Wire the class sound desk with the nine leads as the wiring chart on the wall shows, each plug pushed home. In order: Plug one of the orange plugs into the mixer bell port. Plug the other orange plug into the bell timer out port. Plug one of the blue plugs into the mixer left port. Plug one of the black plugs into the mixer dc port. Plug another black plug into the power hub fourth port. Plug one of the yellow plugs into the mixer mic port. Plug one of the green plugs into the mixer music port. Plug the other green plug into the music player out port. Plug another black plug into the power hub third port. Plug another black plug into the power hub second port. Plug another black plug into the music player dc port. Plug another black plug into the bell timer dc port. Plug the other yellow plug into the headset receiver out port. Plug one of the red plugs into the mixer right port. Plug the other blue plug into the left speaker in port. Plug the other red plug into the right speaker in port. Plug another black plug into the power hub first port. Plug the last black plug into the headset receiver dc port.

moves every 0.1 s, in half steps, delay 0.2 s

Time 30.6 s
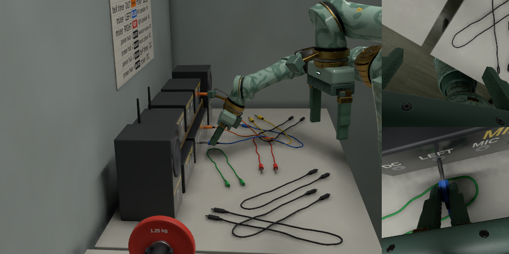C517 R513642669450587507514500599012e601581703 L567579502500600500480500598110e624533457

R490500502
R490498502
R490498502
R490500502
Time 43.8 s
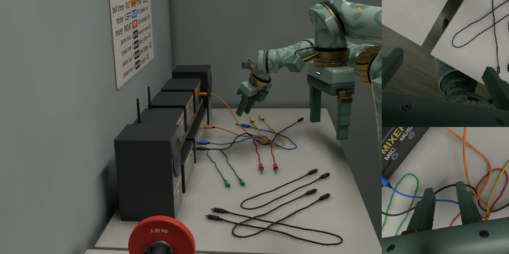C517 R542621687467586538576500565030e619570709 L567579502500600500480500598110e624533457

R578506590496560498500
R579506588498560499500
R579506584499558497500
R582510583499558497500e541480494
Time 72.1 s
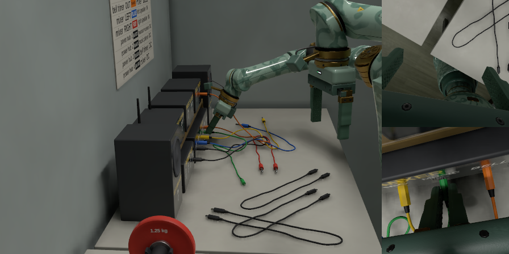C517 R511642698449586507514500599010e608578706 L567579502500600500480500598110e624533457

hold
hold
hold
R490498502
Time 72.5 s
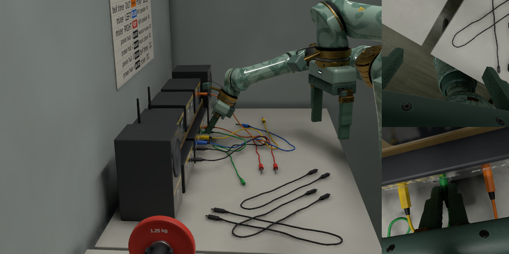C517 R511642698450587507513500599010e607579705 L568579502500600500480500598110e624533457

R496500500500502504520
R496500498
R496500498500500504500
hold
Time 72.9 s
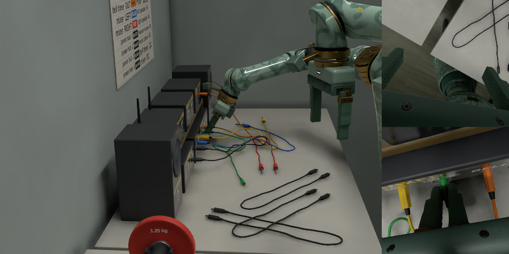C517 R510641698450586507514500599024e607578706 L567579502500600500479500598110e624533457

R504494500
R514480498
R529462496
R548440493
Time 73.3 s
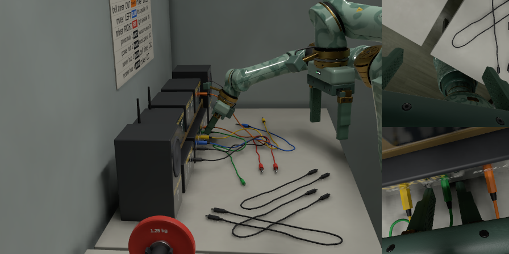C517 R510641698449586507514500599030e608578706 L567579502500600500479500598110e624533457

R561426490
R570420486500496500500
R572422476501490498500e567468509
R557446448499472497500
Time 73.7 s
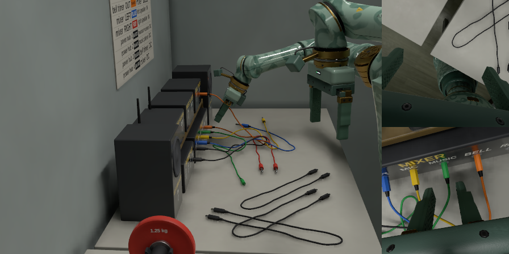C517 R521628696448585507514500599030e618571709 L567579502500600500480500598110e624533457

R537470420499452497500
R518494406500440496500
R504508402500436496500
R501514400500436496500
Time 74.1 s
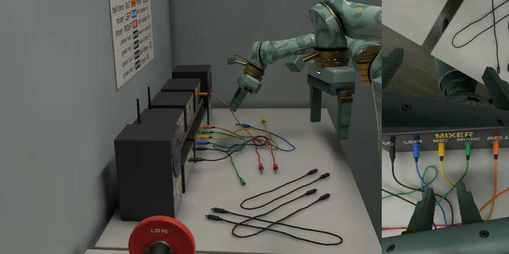C517 R532617683449586495488499599030e629566710 L567579502500600500480500598110e624533457

R501514400500436496500
R500514402502436496500
R501514404501436498500
R502514407501438498500
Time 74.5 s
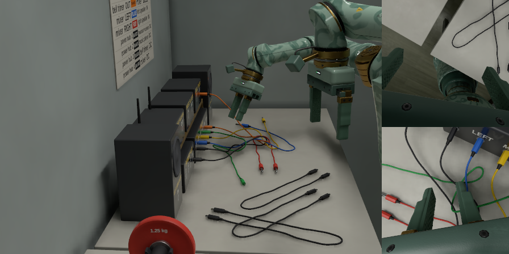C517 R533621661460587473443499582030e621570709 L567579502500600500480500598110e624533457

R502516407501438498500
R502518407501438498500
R502522407503438499500
R500528411503438499500e418532453
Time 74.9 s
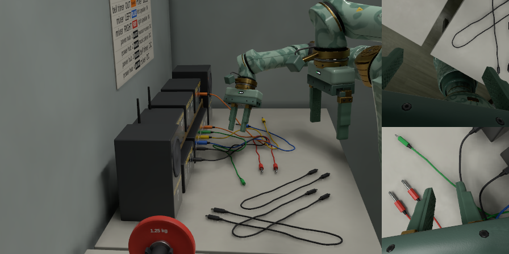C517 R533624641478588459411500546030e606576705 L567579502500600500480500598110e624533457

R500536411503438499500
R498542414502448501500
R501548422502462501500
R503546439502476501500
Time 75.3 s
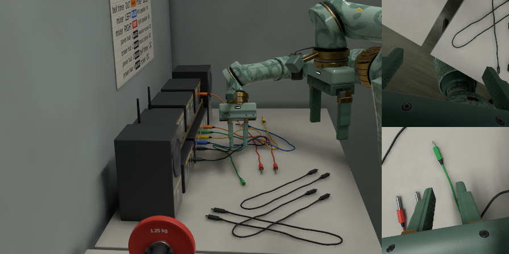C517 R532631621500589455400500501030e588584695 L567579502500600500480500598110e624533458

R504536460502490501500
R504520482
hold
hold
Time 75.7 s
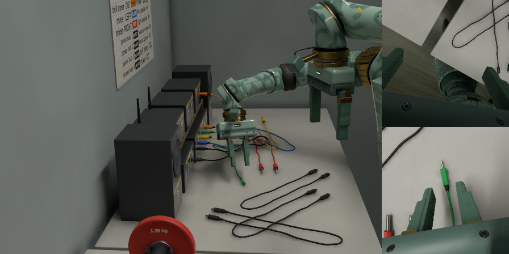C517 R533641610507590457401500485030e579591685 L567579502500600500480500598110e624533458

hold
R500498500
hold
hold
R501498503
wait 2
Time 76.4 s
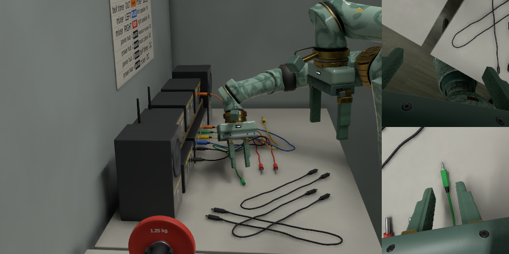C517 R533641609506590457401500486030e579591685 L567579502500600500480500598110e624533457

hold
R501510494
R502522487
R504532484500502500500
R504534484
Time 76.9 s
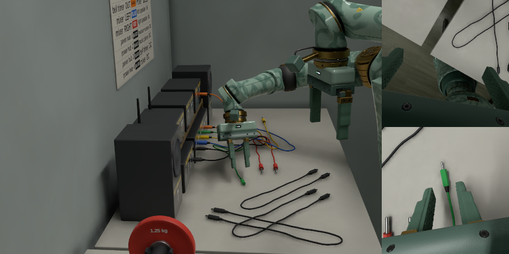C517 R533642609506590457401500486030e579592685 L567579502500600500480500598110e624533457

R504528484
R504522488
R502512496
R501504498500502500470
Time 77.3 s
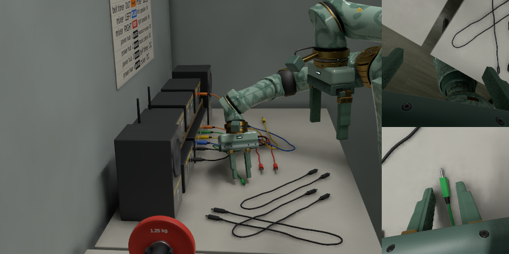C517 R533649606506590457401500486030e578595683 L567579502500600500480500598110e624533457

hold
hold
hold
R502496501
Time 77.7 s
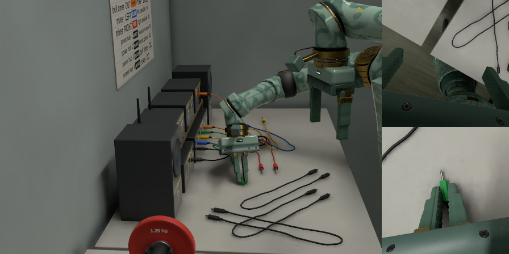C517 R533650605506590457401500487010e578596682 L567579502500600500480500598110e624533458

R500476504
R498452513500504500500
R493430532500520500500
R490424551498538499500
R489436564498552499500
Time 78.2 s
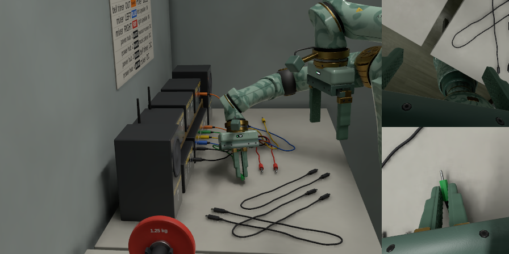C517 R533645606505590457401500489009e578594684 L567579502500600500480500598110e624533457

R485456571500560500500
R483466574500564500500
R485468575499564502500
R486466578499564502500
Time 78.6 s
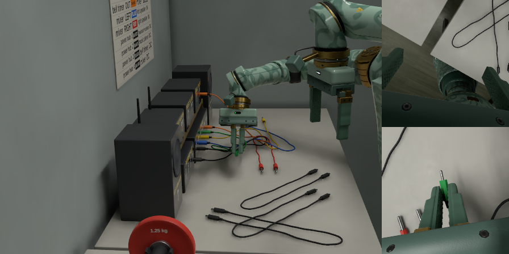C517 R530632619489590457403500526009e587586694 L567579502500600500480500598110e624533457

R486466578500564500500
R487466576500564500500
R488466579500566500500
R489468577499566502500
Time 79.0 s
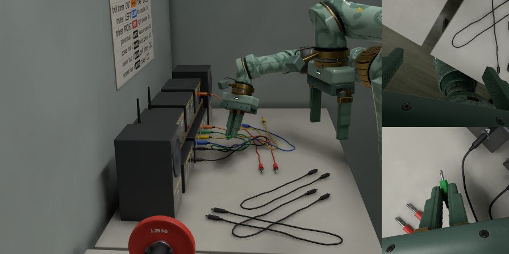C517 R527625636469589467427500568009e598580701 L567579502500600500480500598110e624533457

R488468579499566502500
R489468581500566500500
R483470579500562500500
R459474573502554501500
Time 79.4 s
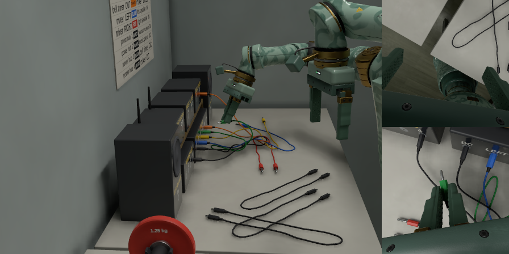C517 R524617653456589486470500595009e605576705 L567579502500600500480500598110e624533457

R435484559502542501500
R432496538500526500500
R445502515e461504480
R471502504502502501500
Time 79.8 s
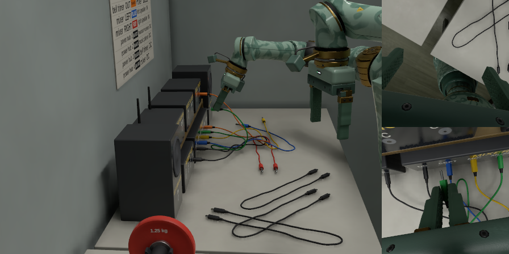C517 R515612669454589504510500600009e601576703 L567579502500600500480500598110e624533457

hold
hold
R500500500
hold
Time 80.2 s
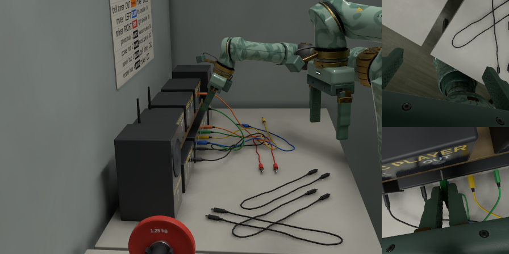C517 R508613671455589507515500599009e596577701 L567579502500600500480500598110e624533458

R501498498
hold
hold
hold
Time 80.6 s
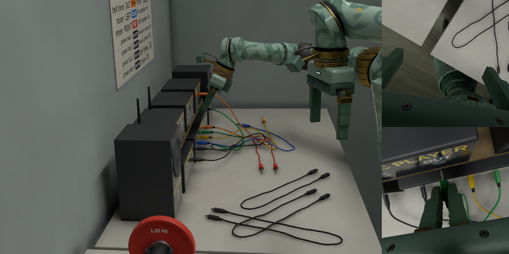C517 R508613671455589507514500599009e596577700 L567579502500600500480500598110e624533458

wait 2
R497500501
R492500503
R490502502
R490500502
R490498502
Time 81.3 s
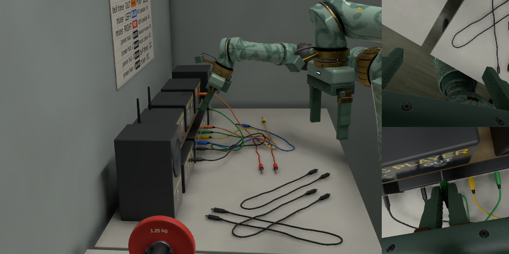C517 R507613671455589507514500599009e595577700 L567579502500600500480500598110e624533458

R492498503
R492500503
R490498502
R490498502
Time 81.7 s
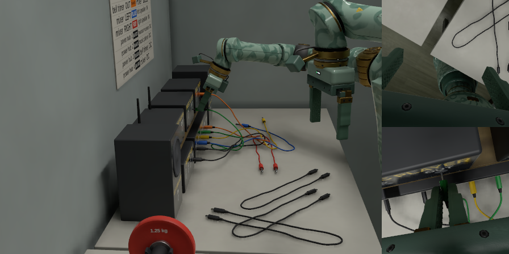C517 R504613672455589506514500599010e594577699 L567579502500600500480500598110e624533458

R487498503
R487498503
R487500503
R485500504
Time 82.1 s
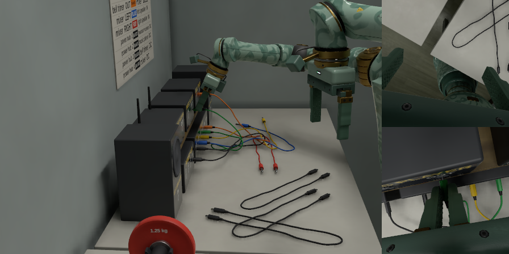C517 R503613672456589506514500599009e592578698 L567579502500600500480500598110e624533458

R485500504
R486500502
R485500504
hold
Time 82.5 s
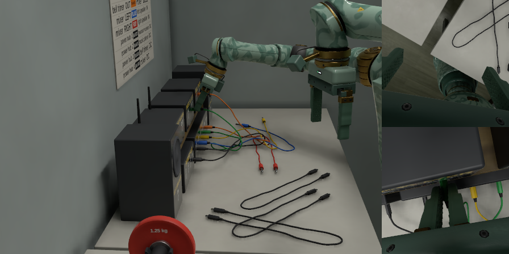C517 R502613672456590506514500599009e591578697 L568579502500600500480500598110e624533458

hold
hold
R495498502
R502498501500500504521
hold
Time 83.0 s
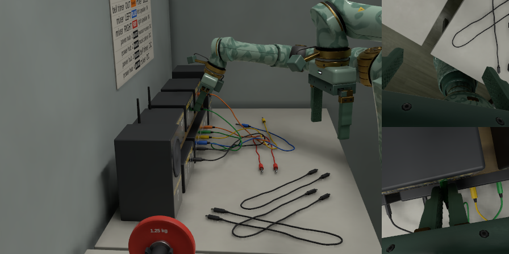C517 R501613672456590506514500599010e590578697 L568579502500600500480500598110e624533458

R503500499501500503500
hold
R504496500
R515482496
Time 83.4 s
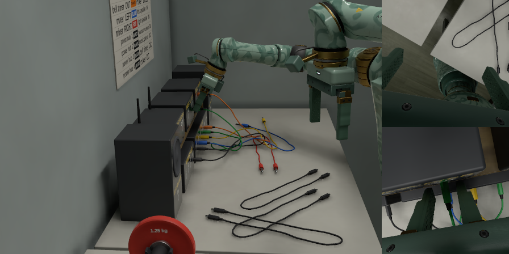C517 R501613672455589506514500599031e591578698 L567579502500600500479500598110e624533458

R528466489
R537462462500502500500
R540472433500506500500
R531492410500508500500
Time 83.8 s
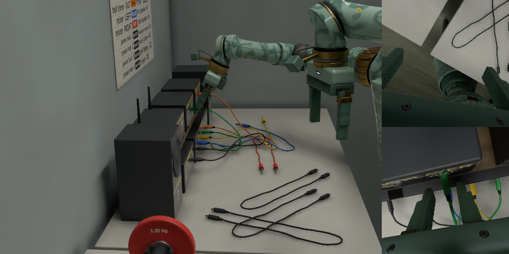C517 R504609671454589507514500599031e593577699 L567579502500600500480500598110e624533458

R519512400500508500500
R512524394500508500500
R510526394499508502500
R510526394499508502500
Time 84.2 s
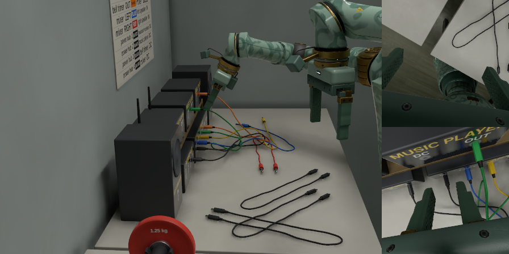C517 R511607653454588509519500598031e588577695 L567579502500600500480500598110e624533458

R509526393500506500500
R508524394500506500500
R509526393499508502500
R510526391499508502500
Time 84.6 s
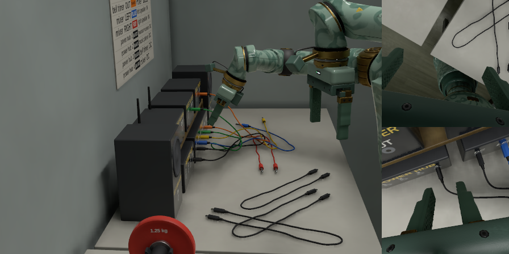C517 R513613630454588512525500597031e575579684 L567579502500600500480500598110e624533458

R510526391502508501500
R510526395502508501500
R511526396499508502500
R511528396499508502500
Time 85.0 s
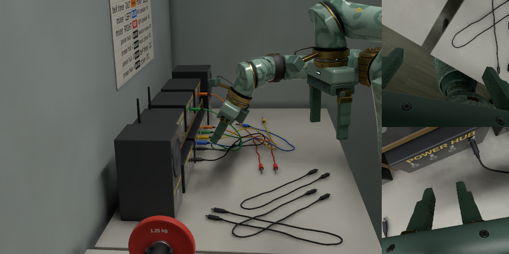C517 R514619605454588516531499595031e563579665 L567579502500600500480500598110e624533458

R511532396499506502500
R511534396499506502500
R510538400499506502500
R507544405499506502500
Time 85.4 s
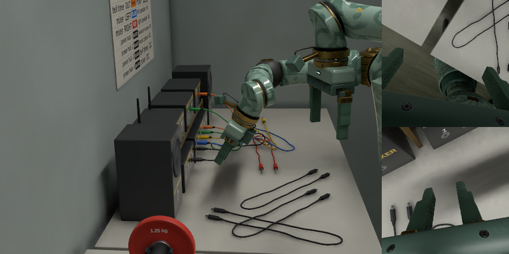C517 R516626582455587519537499593031e557580643 L567579502500600500480500598110e624533458

R508546417499504502500
R506544438
R503536462
R502520483
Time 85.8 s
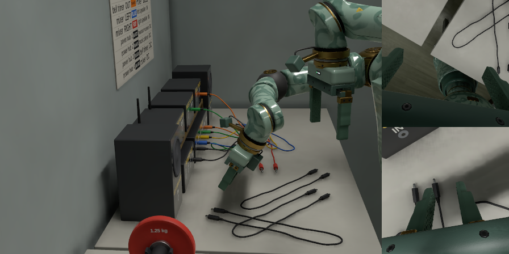C517 R518636562455587522542499591031e557585621 L567579502500600500480500598110e624533458

R502506496
hold
hold
R494512504
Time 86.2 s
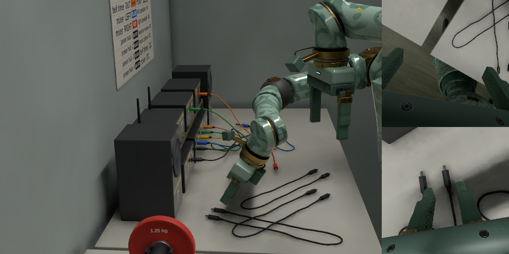C517 R519641556455586521542499591031e559588616 L567579502500600500480500598110e624533458

R487524507500502500500
R486532511
R486532511
R488528510
